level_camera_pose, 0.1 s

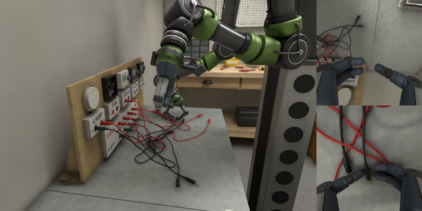R 89 451 1063, 5 100 5, -97 3 24, 20, tips 0 -19 129, 12 18 130, -12 18 131. L -1 177 494, -22 98 4, -18 0 -98, 20, tips 0 19 129, 12 -18 130, -12 -18 130. Base. Camera 1252, -1 33 95, 100 2 0
R522613516505600505403503524020t500500500i500500500m500500500 L500544373478598504482500402020t500500500i500500500m500500500 B500500500

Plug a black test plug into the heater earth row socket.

R523614514504600506401503517020t500499501i500500501 Li500499500m500499500
